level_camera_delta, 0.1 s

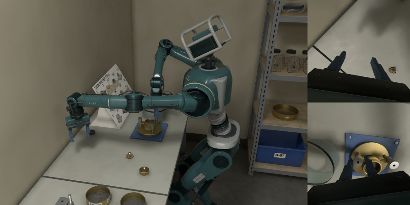R 9 901 1635, 0 100 -1, 13 -1 -99, 32. L -380 859 1335, 1 100 -1, 90 0 44, 71. Base. Camera 989, 0 45 89, 100 1 0

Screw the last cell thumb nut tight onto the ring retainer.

R500500500501444500500 L500500500 B500500500
